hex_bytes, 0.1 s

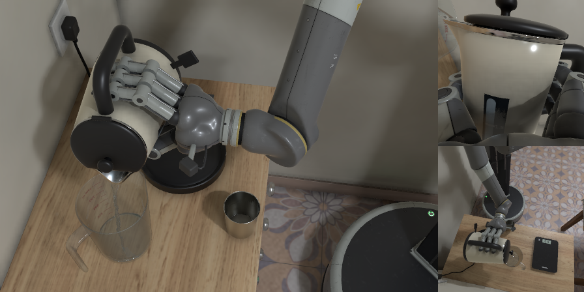R -169 652 527, -99 -3 15, 4 -99 12, 127, tips 0 -88 173, 30 62 178, 0 63 178, -30 64 179. Camera 886, 0 82 58, 100 0 0

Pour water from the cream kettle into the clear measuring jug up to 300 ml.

8018058008028007EE434800800800800800800800800800800800800
